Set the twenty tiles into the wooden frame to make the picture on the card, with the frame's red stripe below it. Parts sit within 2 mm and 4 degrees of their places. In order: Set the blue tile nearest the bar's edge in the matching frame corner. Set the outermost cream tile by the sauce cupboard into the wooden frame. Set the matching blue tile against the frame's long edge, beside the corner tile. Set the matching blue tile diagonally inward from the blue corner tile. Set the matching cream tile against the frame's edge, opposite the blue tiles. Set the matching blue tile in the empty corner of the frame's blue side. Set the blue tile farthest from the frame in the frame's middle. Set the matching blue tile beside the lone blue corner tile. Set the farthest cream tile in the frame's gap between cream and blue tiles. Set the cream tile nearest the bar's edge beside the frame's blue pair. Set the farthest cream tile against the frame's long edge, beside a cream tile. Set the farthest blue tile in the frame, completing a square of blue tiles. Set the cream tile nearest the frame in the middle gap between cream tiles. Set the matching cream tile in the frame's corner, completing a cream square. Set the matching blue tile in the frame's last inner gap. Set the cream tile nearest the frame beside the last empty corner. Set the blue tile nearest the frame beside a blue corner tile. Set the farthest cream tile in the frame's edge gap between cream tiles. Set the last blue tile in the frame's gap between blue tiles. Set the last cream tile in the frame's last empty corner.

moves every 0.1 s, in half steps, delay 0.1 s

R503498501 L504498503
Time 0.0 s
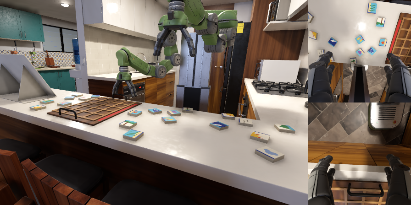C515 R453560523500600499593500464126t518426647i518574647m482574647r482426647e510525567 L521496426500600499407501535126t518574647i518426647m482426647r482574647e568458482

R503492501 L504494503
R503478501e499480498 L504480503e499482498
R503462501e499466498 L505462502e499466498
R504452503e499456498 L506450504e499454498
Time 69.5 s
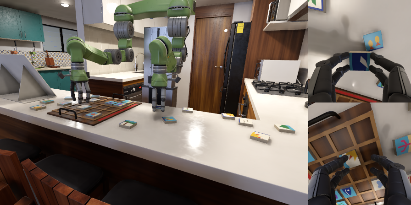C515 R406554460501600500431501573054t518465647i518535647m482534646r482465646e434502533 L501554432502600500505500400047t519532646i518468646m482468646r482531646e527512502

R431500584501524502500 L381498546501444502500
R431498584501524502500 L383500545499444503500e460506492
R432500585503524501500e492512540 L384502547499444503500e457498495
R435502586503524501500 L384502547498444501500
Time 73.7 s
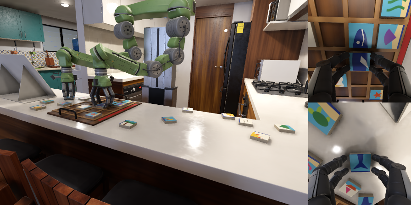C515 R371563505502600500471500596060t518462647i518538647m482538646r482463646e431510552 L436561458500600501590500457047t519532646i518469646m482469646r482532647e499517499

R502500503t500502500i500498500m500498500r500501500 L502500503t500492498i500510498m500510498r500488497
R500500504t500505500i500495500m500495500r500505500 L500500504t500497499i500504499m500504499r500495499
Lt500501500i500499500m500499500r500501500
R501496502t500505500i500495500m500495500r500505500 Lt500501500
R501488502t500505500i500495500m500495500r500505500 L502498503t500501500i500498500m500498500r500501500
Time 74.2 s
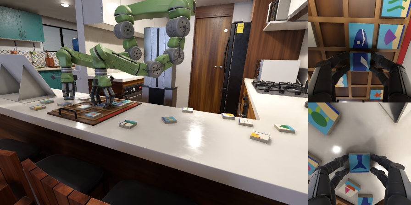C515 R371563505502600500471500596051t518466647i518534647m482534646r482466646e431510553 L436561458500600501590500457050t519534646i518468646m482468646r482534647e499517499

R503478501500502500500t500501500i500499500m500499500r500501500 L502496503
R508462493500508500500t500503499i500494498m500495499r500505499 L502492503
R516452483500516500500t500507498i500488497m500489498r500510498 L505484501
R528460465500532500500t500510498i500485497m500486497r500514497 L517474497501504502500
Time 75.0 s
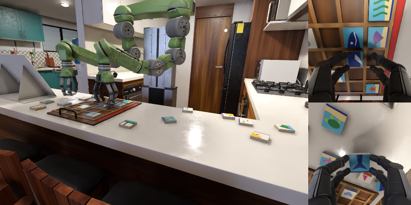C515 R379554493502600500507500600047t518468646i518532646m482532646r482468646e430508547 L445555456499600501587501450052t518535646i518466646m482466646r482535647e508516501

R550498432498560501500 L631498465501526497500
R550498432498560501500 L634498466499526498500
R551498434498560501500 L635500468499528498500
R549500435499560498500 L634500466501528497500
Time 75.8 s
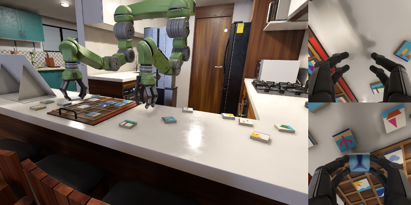C515 R398554465501600500580499560047t518468646i518531646m482532646r482468646e431512530 L498554441499600502562502422053t518535646i518466646m482466646r482535647e531513509

R546496433498560501500 L631500465499526498500e522476501
R547496434497560499500 L631500465501526497500
R545500435496560498500 L632498462499528498500
R545500435494560494500 L632496462498528497500
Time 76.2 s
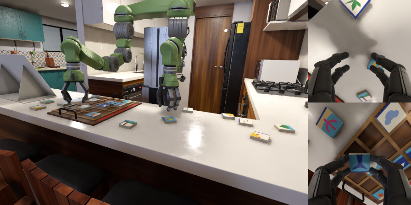C515 R408554450500600499598500521047t518468646i518531646m482532646r482468646e432512519 L524554433499600502546502411053t518535646i518466646m482466646r482535647e535509507

R545500435491560494500 L631498465498526497500
R545500435490558492500 L629498466499526498500
R544498438492556491500 L628498464499526498500
R539498448492548491500 L628498464499528498500
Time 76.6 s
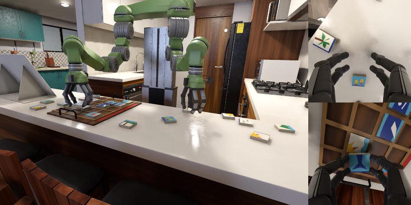C515 R417554436504600494598495479047t518468646i518531646m482532646r482468646e434512510 L550554426499600502529502404053t518535646i518466646m482466646r482535647e541506499

R528496462493538492500 L631498465498528497500
R515498479494524494500 L633498469498526497500
R505498492 L635496468498526497500
L630494468499528498500
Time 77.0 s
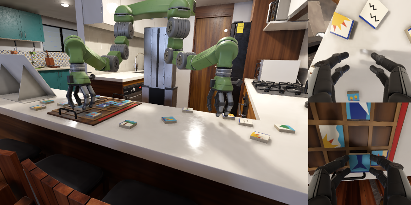C515 R422554428506599490590490457047t518468646i518531646m482532646r482468646e434511508 L577555418500600502510502401053t518535646i518466646m482466646r482535647e552502488

L628494469499528498500
L629496466496526498500
L631496465496526498500
L631496465496526498500
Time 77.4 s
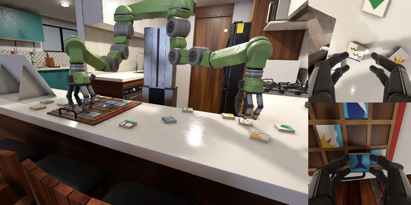C515 R422554428506599489590490457047t518468646i518531646m482532646r482468646e434511508 L603554411500600502491502400053t518535646i518466646m482466646r482535647e567495475

Re499496498 L626496466496526498500e585456439
L608500470496522498500
L582504476498518497500
Re500494496 L547504488e534482475
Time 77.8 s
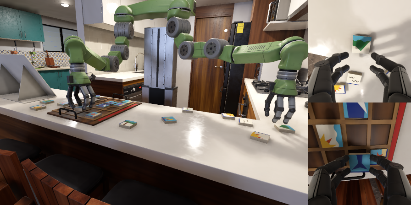C515 R422554428506599489590490457047t518468646i518531646m482532646r482468646e434511508 L627555405499600502474502403053t518535646i518466646m482466646r482535647e583484464

L519502496496504498500e509500492
L504502502496502498500e500506500
L499496503e497500499
Le497500499
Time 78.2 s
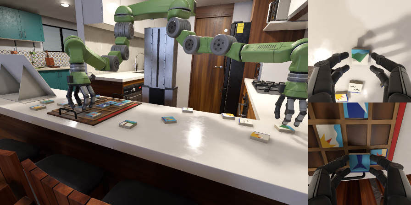C515 R422554428506599489590490457047t518468646i518531646m482532646r482468646e434511508 L631556403500600501471501404053t518535646i518466646m482466646r482535647e584484463

hold
R502500503 L499500503t500503500i500497500m500496500r500503500
R500506504498502501500 L497508502i500496500
R500514504 L496518500t500503500
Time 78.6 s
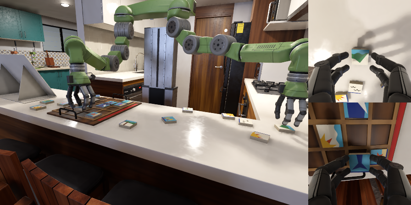C515 R422555428506599489590490457047t518468646i518531646m482532646r482468646e434511508 L632556403501600500471501404055t518536646i518465646m482464646r482536647e584484463

R498518504 L495526503
R497518502 L498528504
R498514504 L498524504
R500510504 L499514505
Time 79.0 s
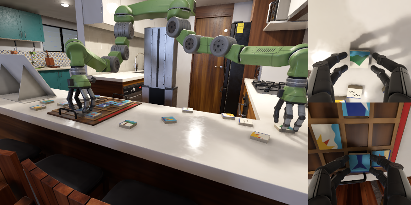C515 R422559428506599489590490457047t518468646i518531646m482532646r482468646e435512509 L631562403501600501471501404059t518538646i518462646m482462646r482537646e585486462

R498504508 L499504505
R497500511501500502500
R497502507505500501500 L498498504
R498504501511500503500
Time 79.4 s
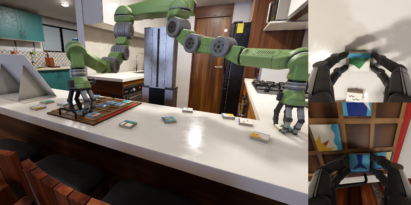C515 R422559429505599489590491457047t518468646i518532646m482532646r482468646e435512509 L631564403501600500471501404060t518538646i518462646m482462646r482537646e585486462

R500504500510500501500
hold
Lr500501500
hold
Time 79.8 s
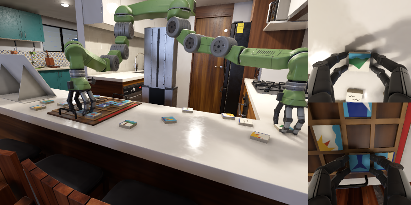C515 R422560429504600495590494456047t519468646i518532646m482532646r482468646e435510506 L631564403501600500471501404060t518538646i518462646m482462646r482537646e585486462

hold
hold
L496496505
L494496509
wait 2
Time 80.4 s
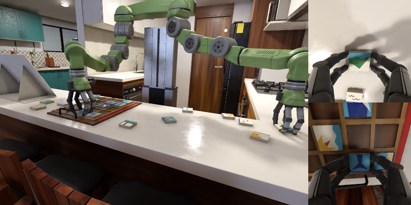C515 R422560429504600495590494456047t518468646i518532646m482532646r482468646e435510506 L631564403501600500471501404060t518538646i518462646m482462646r482538646e584487463

hold
Rt500508498i500489498m500489498r500511497 L499496503t500498500i500501500m500501500r500498500
Rt500503499i500495499m500495499r500505499 L498494501t500495500i500505500m500505500r500495500
R500500504t500499500i500501500m500501500r500499500 L499494503
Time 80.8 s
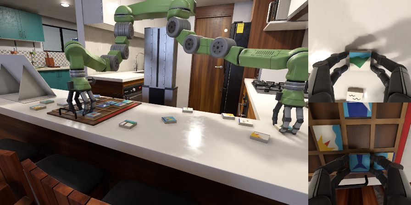C515 R422560429504600495590494456048t518468646i518532646m482532646r482468646e435510506 L631564403501600500471501404056t518536646i518463646m482463646r482536646e584487463

R500498504t500499500i500501500 L498494504t500495500i500505500m500505500r500495500
Rt500498500i500502500m500501500r500498500 L499488505t500495500i500504500m500505500r500495500
R499496505i500501500m500501500 L496476505t500500501i500501500m500501500r500499500
R499490505 L484460508t500497499i500506499m500505499r500495499
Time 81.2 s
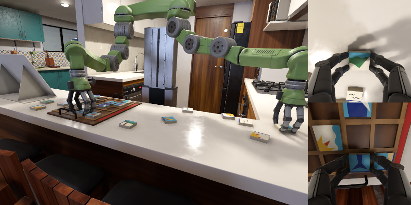C515 R422560429504600495590494456052t518466646i518533646m482534646r482466646e435510507 L631562403501600500470501404050t519532647i518467646m482467647r482533647e584487463

R498484504i500501500 L463452508t500493498i500511498m500511498r500490498
R491474505 L424464513500502500500t500490497i500514497m500514497r500486497
R480470510501500502500 L388482516t500491498
R463478516502500503500 L367496520503502501500
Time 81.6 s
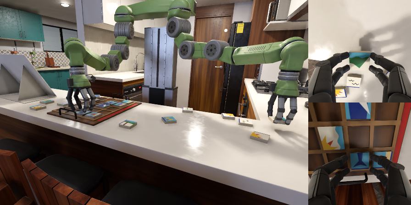C515 R420555430504600495590494456052t518466646i518534646m482534646r482466646e434509507 L617555405501600500470500405047t518531646i518468646m482468646r482531646e574493469

R446488519505500504500 L365496521503502501500
R437496519506500506500 L366498525501504502500
R435496521504500507500 L365500528
R435496523 L365502528
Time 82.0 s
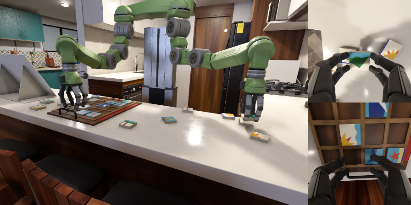C515 R408554433500600498590499456052t518466646i518534646m482534646r482466646e430507507 L590554409502600499468500405047t518531646i518468646m482468646r482531646e557502479

R436496525 L366500530503502501500
R435498528501500502500 L368500533
R435498528 L367500536502504503500
R435498528 L367500539
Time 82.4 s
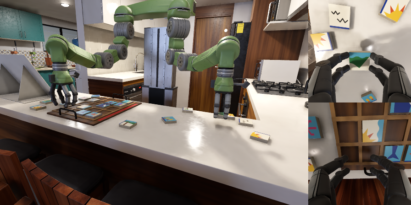C515 R395554438499600499590500456052t518466646i518534646m482534646r482466646e424506508 L563555415502600500467500406047t518531646i518468646m482468646r482531646e545506489

R436498525 L365498540
R436498525 L368500540501502502500
R436496525 L370502544501504502500
R437496527 L371504545
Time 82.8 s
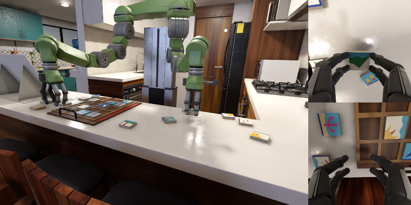C515 R381554443499600499590500456052t518466646i518534646m482534646r482466646e418505510 L537555423502600500465500406047t518531646i518468646m482468646r482531646e537509499

R436498525 L372502547501502502500
R436498525 L373500549501502502500
R437500524 L374498551501504502500
R437500524 L372498552
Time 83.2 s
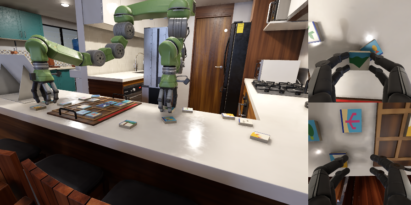C515 R368554447500600499590500456052t518466646i518534646m482534646r482466646e411503511 L511555432502600499463500407047t518531646i518468646m482468646r482531646e531511505

R440502525 L374500555501502502500
R450504521 L376502558501502502500
R462506518 L379504562501504502500
R478506511 L381502565
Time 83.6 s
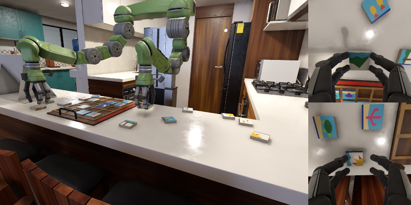C515 R357555451500600499590500456052t518466646i518534646m482534646r482466646e405500512 L485555443502600499461500408047t518531646i518468646m482468646r482531646e526513506

R491504505 L380500568502502503500
L383496569502502503500
R504498502 L384496570500504504500
R504498502500498500500 L385498572499504505500
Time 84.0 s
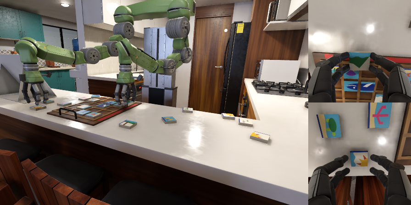C515 R356556452499600499590500456052t518466646i518534646m482534646r482466646e404500512 L461555457501600500460500408047t518531646i518468646m482468646r482531646e517514506

R504498502 L386500574498502508500
L388498575496502509500
L394498576496502509500
L410498568496502509500
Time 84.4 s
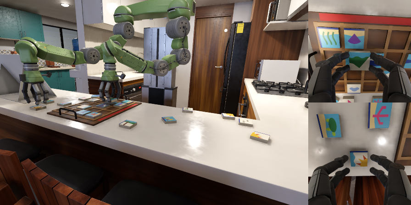C515 R356556452499600499590500457052t518466646i518534646m482534646r482466646e404500512 L438555472497600497458496409047t518531646i518468646m482468646r482531646e506515507

L430498554498502508500
L458498535
L483498518
hold
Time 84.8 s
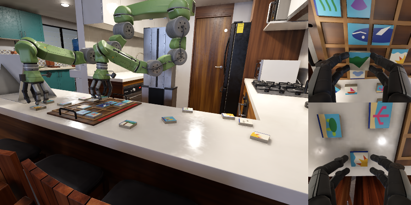C515 R356556452500600499590500457052t518466646i518534646m482534646r482466646e404500512 L427555479494600496458494410047t518531646i518468646m482468646r482531646e501516509

hold
hold
hold
hold
hold
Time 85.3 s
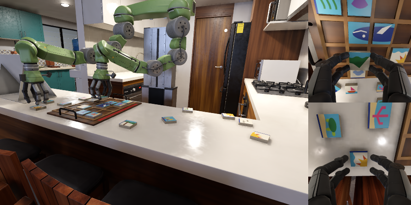C515 R356556452499600499590500457052t518466646i518534646m482534646r482466646e404500512 L427555480494600496458494410047t518531646i518468646m482468646r482531646e501516509

hold
L506500499
L508500498
hold
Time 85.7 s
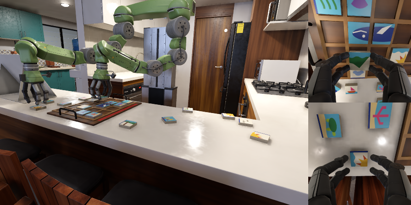C515 R356556452500600499590500457052t518466646i518534646m482534646r482466646e404500512 L428555479494600496458494410047t518531646i518468646m482468646r482531646e501516509

hold
hold
R502506503t500496500i500504500m500504500r500496500 L502506503499502503500
R501516506500502500500 L501514506
R501524506 L503518505
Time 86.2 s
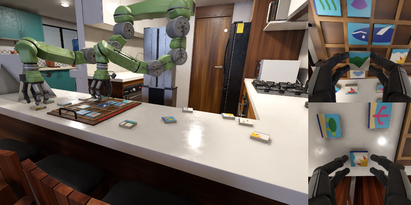C515 R356557452499600499590500457056t518464646i518536646m482536646r482464646e404501512 L428556479493600496457493410047t518531646i518468646m482468646r482531646e502517509

R502524503 L501516502
R504520502 L503514501
R504512502 L504510502
R503504501498500501500 L509506504
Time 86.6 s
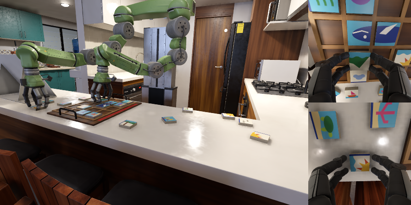C515 R355562452500600499590500456060t518462646i518538646m482538646r482462646e404502513 L428559480493600496457493410047t518531646i518468646m482468646r482531646e503519509

L512502504502500499500
R504498502 L508502502505500492500
L501504502508500486500
L499504503507500489500
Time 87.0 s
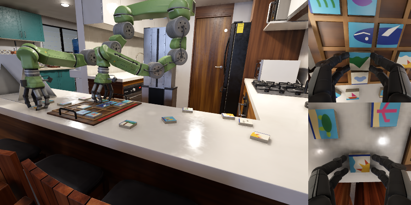C515 R355563452499600499590500456060t518462646i518538646m482538646r482462646e405503513 L429560480496600498457497410047t518532646i518469646m482469646r482532646e501517509

L501502502
hold
hold
hold
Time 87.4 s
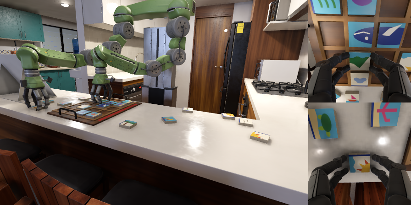C515 R355563452499600499590500456060t518462646i518538646m482538646r482462646e405503513 L428561480500600501457501410047t518532646i518469646m482469646r482532646e500516508

hold
R504496502
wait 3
R504500502t500505500i500495500m500495500r500505500 Lt500495499i500506499m500506499r500493499
Lt500499500i500501500m500501500r500499500
R503500501t500505500 Lt500501500i500499500m500499500r500501500
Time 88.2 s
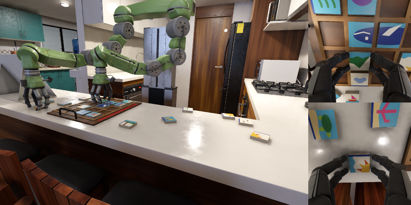C515 R356563452499600499590500456055t518464646i518536646m482536646r482464646e405503513 L428561480500600501457501410048t518532646i518469646m482469646r482532646e500516508

R503496501t500504500i500495500m500496500r500505500 Lt500501500i500498500m500498500r500501500
R503486501t500501500i500499500m500499500r500501500
R505474501t500503499i500495499m500495499r500505499 L501496502
R507460500500492500500t500507499i500489498m500489498r500510498 L501490502
